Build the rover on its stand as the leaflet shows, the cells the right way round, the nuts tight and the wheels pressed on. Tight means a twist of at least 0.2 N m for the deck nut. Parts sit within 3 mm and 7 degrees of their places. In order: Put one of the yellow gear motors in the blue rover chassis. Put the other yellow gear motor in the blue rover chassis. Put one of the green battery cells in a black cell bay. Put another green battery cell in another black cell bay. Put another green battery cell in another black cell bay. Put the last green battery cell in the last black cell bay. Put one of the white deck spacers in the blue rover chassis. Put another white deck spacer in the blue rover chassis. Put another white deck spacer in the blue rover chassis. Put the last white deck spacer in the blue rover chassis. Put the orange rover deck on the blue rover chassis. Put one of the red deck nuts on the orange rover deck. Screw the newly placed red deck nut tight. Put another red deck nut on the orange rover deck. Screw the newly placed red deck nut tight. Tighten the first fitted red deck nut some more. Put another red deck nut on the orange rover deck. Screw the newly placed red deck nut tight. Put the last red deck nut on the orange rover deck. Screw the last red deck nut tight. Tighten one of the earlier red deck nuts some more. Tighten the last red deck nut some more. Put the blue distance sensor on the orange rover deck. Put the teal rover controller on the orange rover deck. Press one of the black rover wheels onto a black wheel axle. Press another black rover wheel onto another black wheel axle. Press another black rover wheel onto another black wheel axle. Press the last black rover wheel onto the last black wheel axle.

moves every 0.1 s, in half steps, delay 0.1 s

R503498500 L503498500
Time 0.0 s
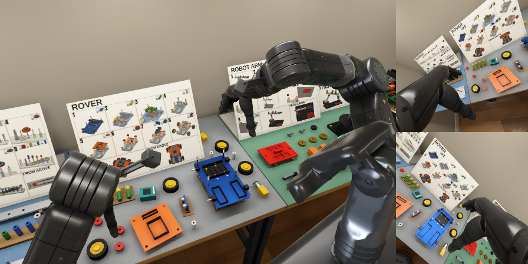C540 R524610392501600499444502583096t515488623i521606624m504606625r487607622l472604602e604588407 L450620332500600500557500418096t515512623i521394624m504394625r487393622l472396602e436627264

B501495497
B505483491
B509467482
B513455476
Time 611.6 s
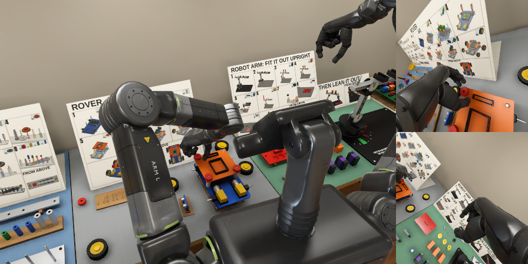C540 R595588441501600499433502574017t515524624i515569626m506544574r490540566l479540559e646598391 L498663415500600500592500461037t515479625i524427626m506427625r490460566l479461560e463581362

hold
L499500497500494500500
hold
hold
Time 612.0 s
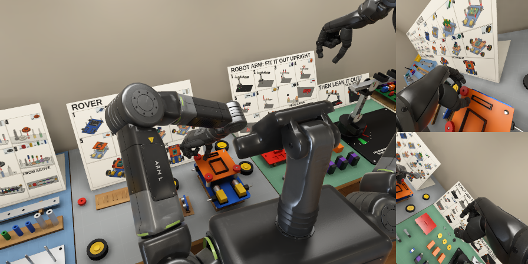C540 R595588441501600499433501574017t515524624i515569626m506544574r490540566l479540559e646599391 L498664415499600500595501470037t515479625i524427626m506427625r490460566l479461560e465583364

L499498497
Lt500493500i500506500m500505500
hold
Li500506500m500505500
Lt500494500i499506500m500505500
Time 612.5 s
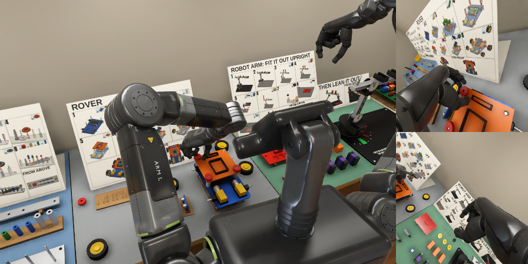C540 R595588441501600499433502574017t515524624i515569626m506544574r490540566l479540559e646599391 L498664415499600500595501470028t515474625i524431626m506431625r490460566l479461560e465583364

Lt500494500i500506500m500505500
Lt500499500i500506500m500505500
Lt500500499i500506500m500505500
Lt500494498i499502499m500501499
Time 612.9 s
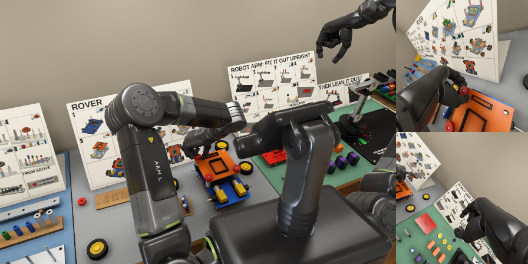C540 R595588441501600499433502574017t515524624i515569626m506544574r490540566l479540559e646599391 L498664415499600500595501470020t515472625i524437626m506436626r490460566l479461560e465583364

Lt501488497i499503498m500502498r500500499l500500499
Lt501484496i499504498m500503498r500500497l501500497
Lt502484496i499506498m500505498
Lr500500497l501499497
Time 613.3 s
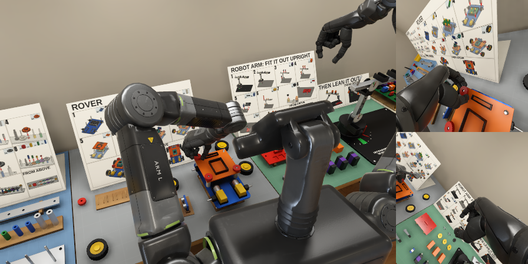C540 R595588441501600499433502574017t515524624i515569626m506544574r490540566l479540559e646599391 L498664415499600500595501470018t515471625i524438625m507437625r490460565l479461559e465583364

Lr500500497l501500497
hold
Lr500500497l500500498
hold
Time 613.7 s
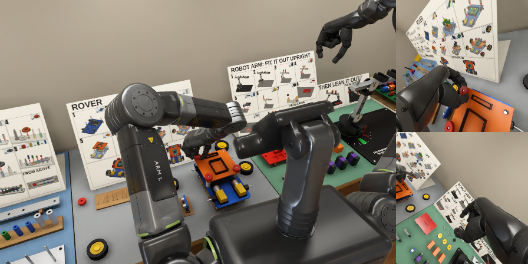C540 R595588441501600499433502574017t515524624i515569626m506544574r490540566l479540559e646599391 L498664415499600500595501470018t515470625i524438625m507437625r490460561l480461555e465583364

L498498499500504500500r500499497l500499498
L496498499500512500500e484510502
L496498499500522500500e469520503
L496498499500534500500r500499498l500499499
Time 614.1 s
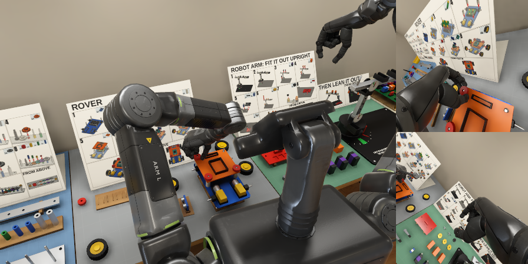C540 R595588441501600499433502574017t515524624i515569626m506544574r490540566l479540559e646599391 L498664415499600500594501465018t515470625i524438625m507437625r490459558l479460553e464584364

L496498499500548500500
L496496499500564500500
L498496499501576498500t500486496r499499499l500499499
L498496499501582498500
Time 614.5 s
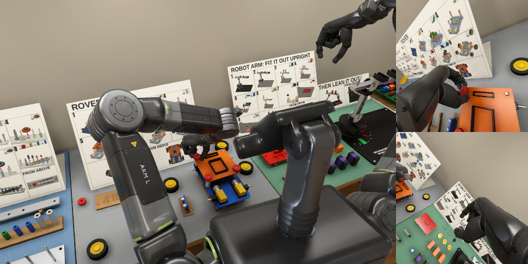C540 R595588441501600499433502574017t515524624i515569626m506544574r490540566l479540559e646599391 L497664415499600500576500435018t516470625i524438625m507438625r490459557l479459552e456586362

L498498499501582498500e431516463
L498496499500582500500
L501496498500582500500
L501498498501582498500e436532460
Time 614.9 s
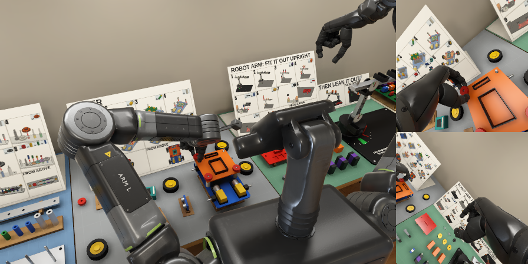C540 R595588441501600499433502574017t515524624i515569626m506544574r490540566l479540559e646598391 L498664415499600499531500405018t516470625i524438625m507438625r490458556l478458551e442589354

L500498500501582498500
L500496500501582498500
L500496500501582498500
L500498500501582498500e462540481
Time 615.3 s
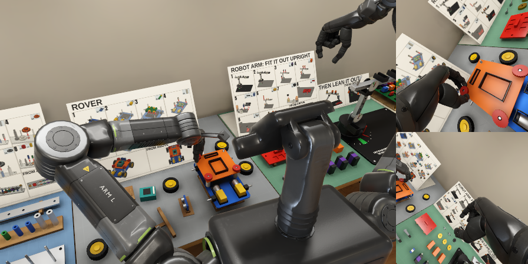C540 R595588441501600499433502574017t515524624i515569626m506544574r490540566l479540559e646599391 L498664416499600499477499403018t516470625i524438625m507438625r490458556l478458551e431595348

L501498498501582498500
L501496498501582498500t499486496r500499499
L500498500501580498500
L500498500501582498500
